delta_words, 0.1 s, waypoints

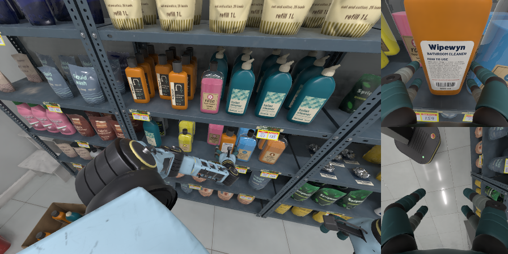R 349 446 52, 0 100 0, 38 0 92, 65, tips 19 -41 131, 19 41 131, -19 41 131, -19 -41 131. L 207 674 535, 15 33 93, 99 0 -16, 87, tips 19 51 131, 19 -52 131, -19 -52 131, -19 52 131. Camera 1486, 0 67 74, 100 0 0

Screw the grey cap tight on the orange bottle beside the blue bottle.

R down 1 tipaway 1 tipleft 1 close 1t500500500i500501500m500501500r500499500 L right 3 down 7 away 11 tipnear 1 open 1t500501500i500500500m500500500r500501500
